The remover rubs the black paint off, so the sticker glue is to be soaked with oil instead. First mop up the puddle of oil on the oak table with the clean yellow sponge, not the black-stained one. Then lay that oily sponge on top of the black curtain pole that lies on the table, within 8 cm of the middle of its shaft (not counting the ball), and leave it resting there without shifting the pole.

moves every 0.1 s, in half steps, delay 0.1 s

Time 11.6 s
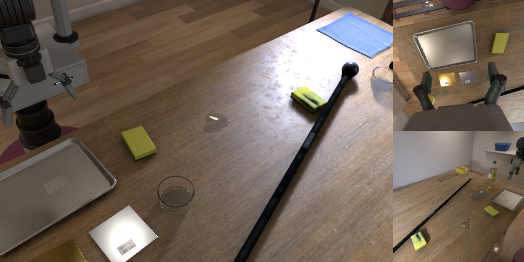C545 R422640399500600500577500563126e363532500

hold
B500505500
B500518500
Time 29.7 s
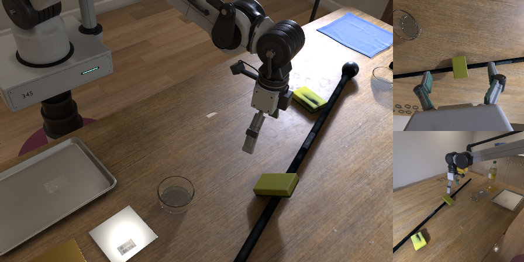C545 R548659405504600498553500584122e445567477

R517558485476500463500
R517560485475500461495
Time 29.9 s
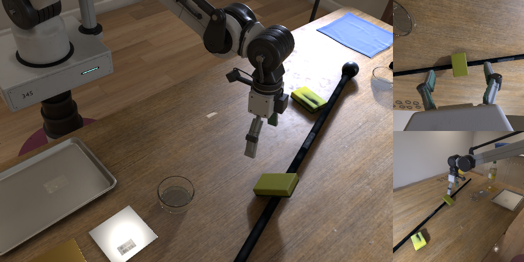C545 R549663404513599492553500584112e443564478

R517560485475500461500
R517560485475498461495
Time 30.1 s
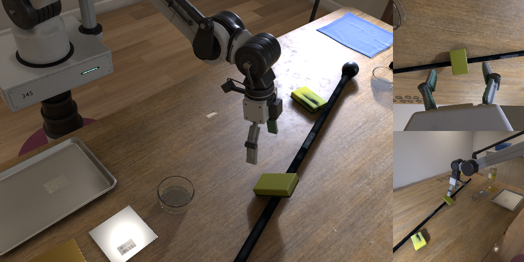C545 R550668402523596485554500584107e441562479

R516556486477498462500
R515550488478500464500
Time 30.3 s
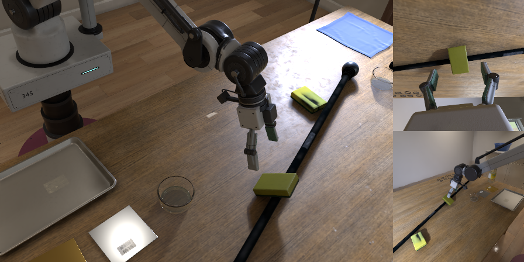C545 R552673401533592479553500585102e440561480

R511538490482500472500
R507528493487500480500
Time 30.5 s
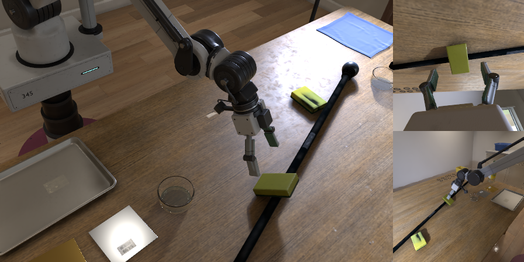C545 R553677400542587473553500585102e439561480

R503518495491500487500
R502512497495500492503
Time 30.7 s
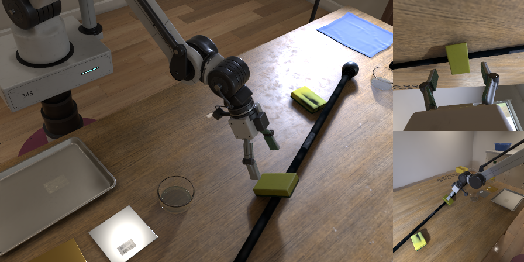C545 R553679399547583470553500585102e440561479

R503508499499500494503
R503504499499500497496
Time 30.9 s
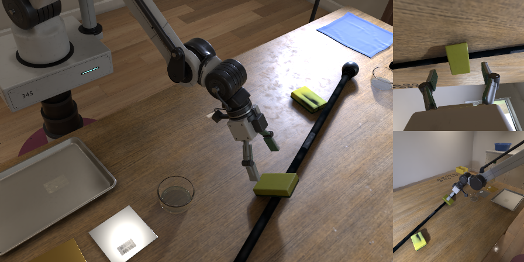C545 R554680399549582469553500585105e440562479

hold
R500500500
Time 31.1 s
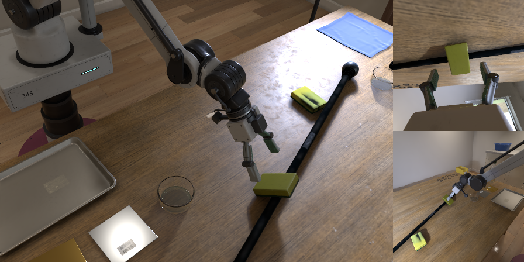C545 R554680399549581469553500585101e440562479

hold
hold
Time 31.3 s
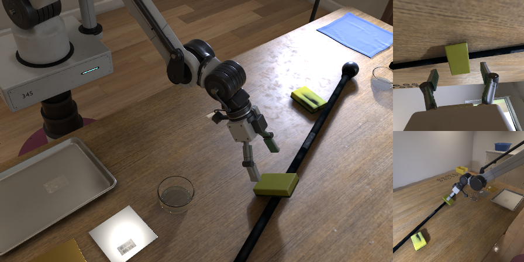C545 R554680399549581469553500585101e440562479

hold
hold
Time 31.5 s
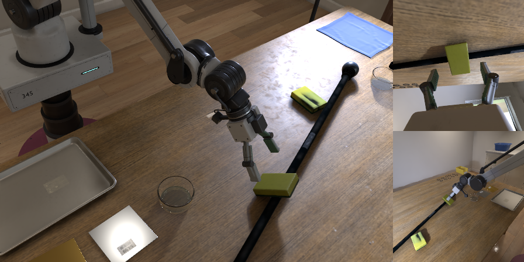C545 R554680399549581469553500585101e440562479

R507510497
R513522491500500500497
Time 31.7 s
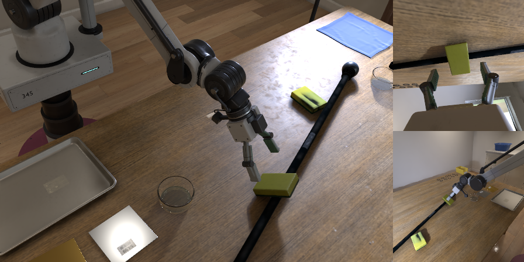C545 R554680399549581469553500585101e440562479

R523538486500498500500
R528548482500498500492
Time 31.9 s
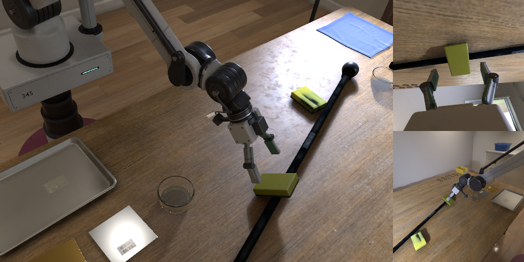C545 R555682399549581469553500585098e441563478

R532552480
R531550482500500500496
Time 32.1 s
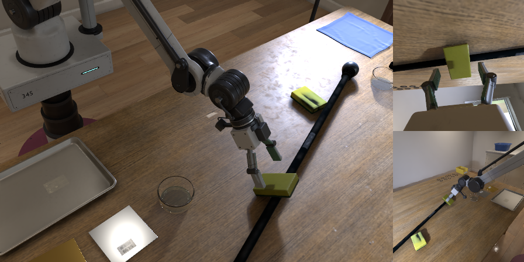C545 R557686397550581469552500585093e443566477

R527542484
R519534488
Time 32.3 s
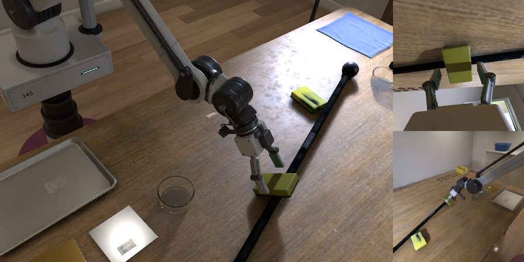C545 R560690395550581469552500585088e446570475

R513522491
hold
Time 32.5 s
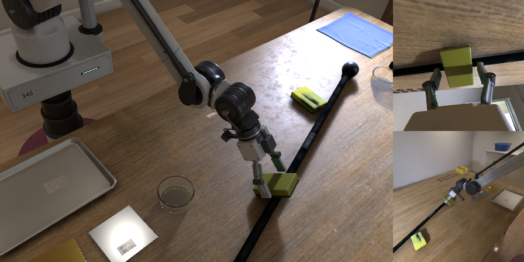C545 R561693395549581469553500585088e448573473

hold
R500500500500500500467
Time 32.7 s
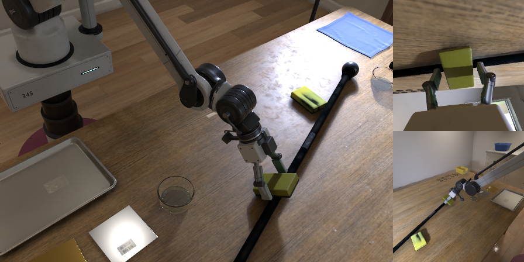C545 R562694394550581469553500585088e449574473

R500500500
hold
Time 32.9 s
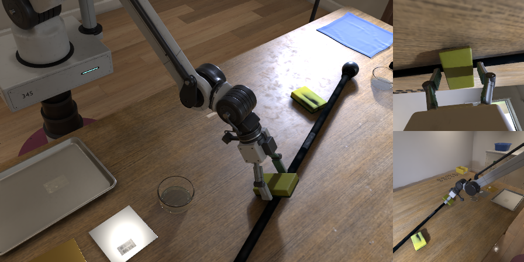C545 R562694394550581469553500585086e449574473

hold
hold
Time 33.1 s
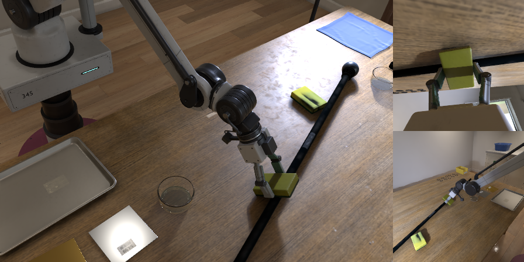C545 R562694394550581469553500585063e449574473

hold
hold
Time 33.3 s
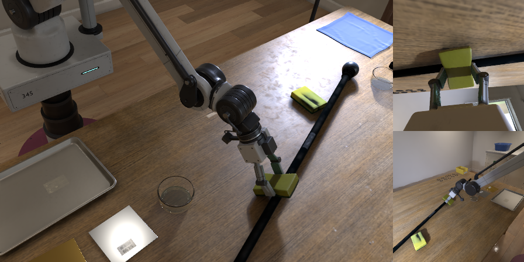C545 R562694394550581469553500585056e449574473

hold
R492486505
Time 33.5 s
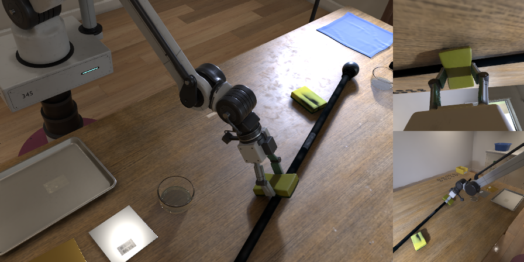C545 R562694394550581469553500585056e449574473

R487474509502500504500
R487468509508500514500
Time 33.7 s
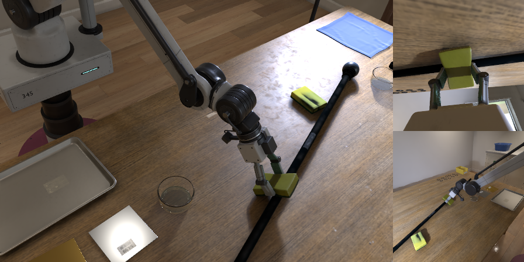C545 R561693394549581469553500585056e449573473

R496472502516500527500
R507482497521500534500
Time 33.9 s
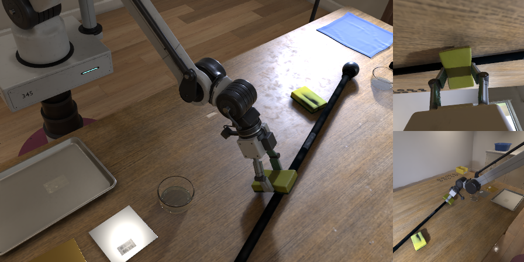C545 R560690395546584471553500585056e448572474

R514488492523502538500
R518494490525502539500
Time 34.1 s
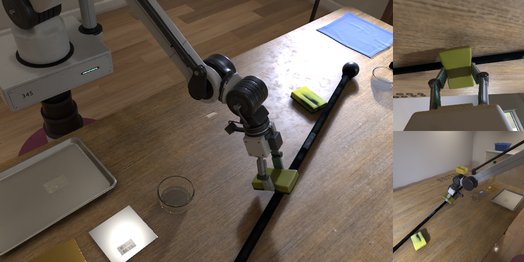C545 R561689395538590477553500585056e448573473

R519496488525502539500
R519498488525502539500
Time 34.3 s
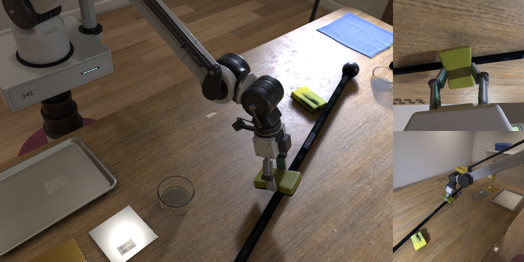C545 R562688394527595483553500585056e451577472

R519498488523502538500
R515498491520500532500
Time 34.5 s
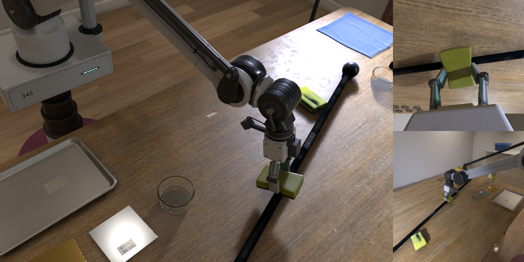C545 R564688393517598489553500584056e455583469

R511498493517500525500
R507498497513500517500
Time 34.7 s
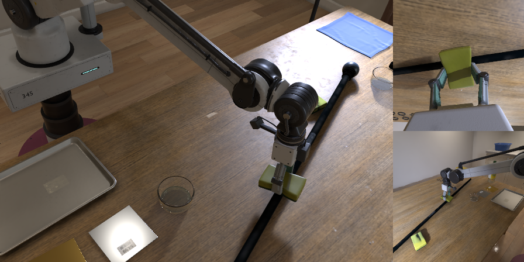C545 R565688392508600495554500584056e459592467

R504500498507500511500
R504500498505500508500
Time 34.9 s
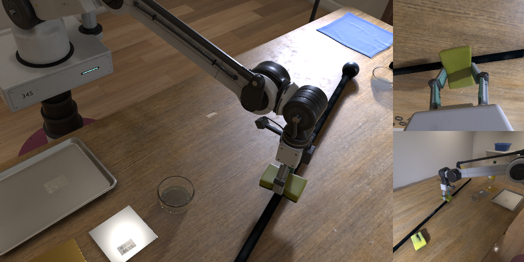C545 R566688392503600499554500584056e462598465

hold
hold
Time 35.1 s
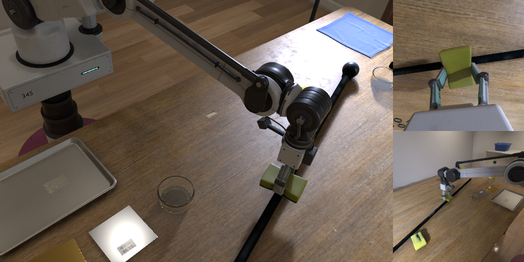C545 R566688392501600500554500584056e463601464

hold
hold
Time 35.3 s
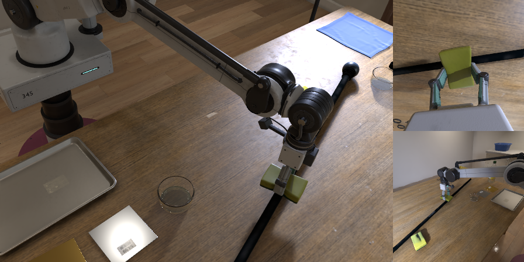C545 R566688392500600500554500584056e463603464

R500508500
R500516500
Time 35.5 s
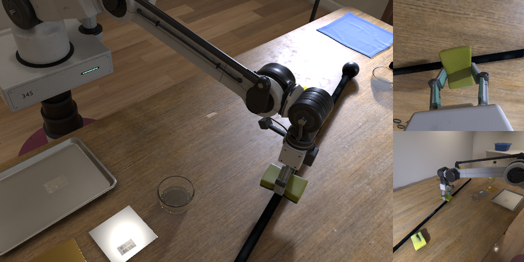C545 R566688392500600500554500584056e463603464

R500520500
R500520500
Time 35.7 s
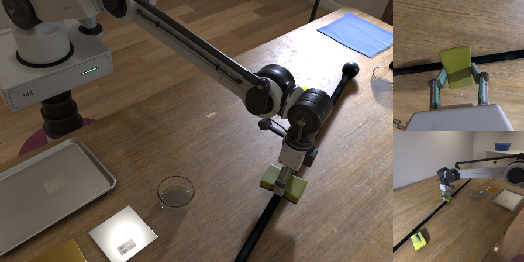C545 R566689392500600500554500584056e463603464

R500514500
R500512500
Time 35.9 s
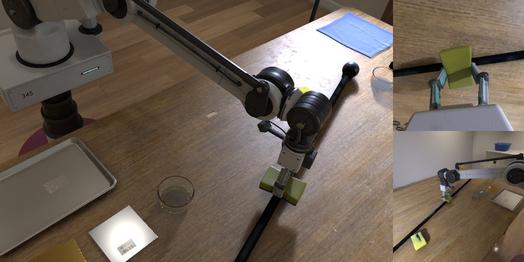C545 R566691392500600500554500584056e464604464

hold
R500506500
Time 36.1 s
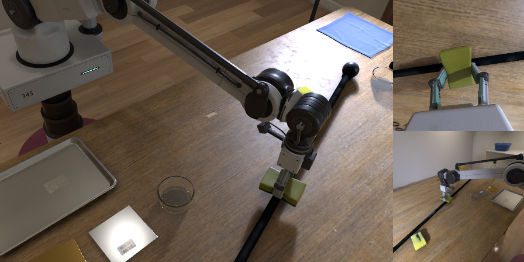C545 R566692392500600500554500584056e464604464

hold
hold
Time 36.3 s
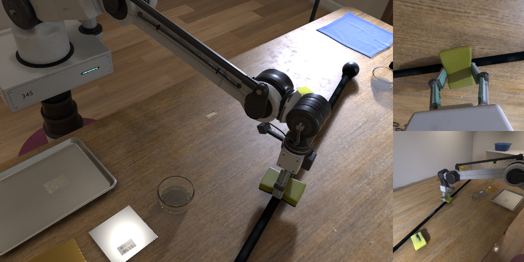C545 R566692392500600500554500584056e464604464

hold
R500500500500500500532
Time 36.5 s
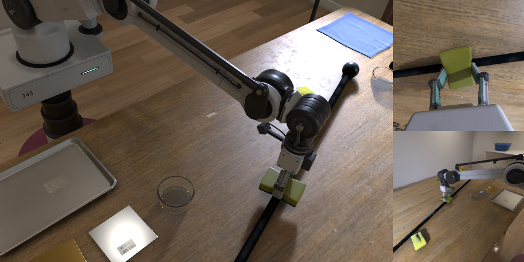C545 R566692392500600500554500584056e464604464

hold
hold
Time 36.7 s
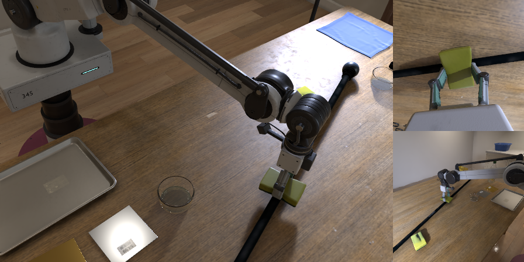C545 R566692392500600500554500584061e464604464

hold
hold
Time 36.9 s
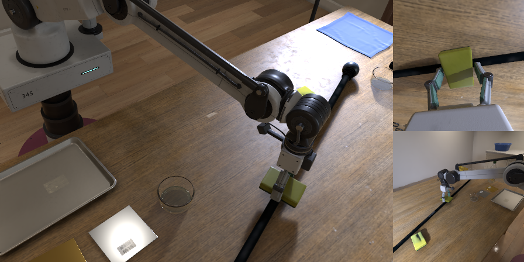C545 R566692392500600500554500584084e464604464

hold
R500498500500500500505
